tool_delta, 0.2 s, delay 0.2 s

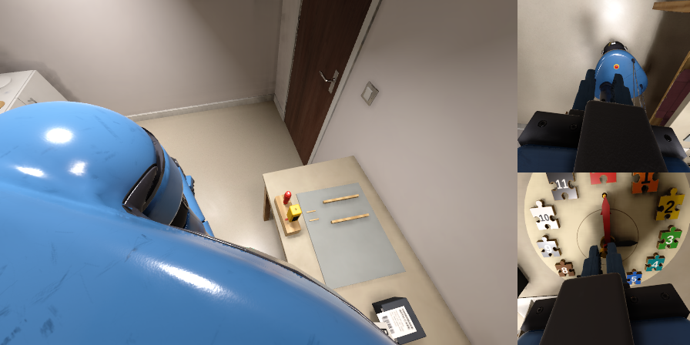R 661 863 -361, 0 100 0, 30 0 -95, 13. L -306 743 337, 0 100 0, 99 0 15, 26. Base. Camera 948, 0 85 52, 100 0 0

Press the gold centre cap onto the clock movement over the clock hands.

R498505499499500500497 L501500500 B500500500
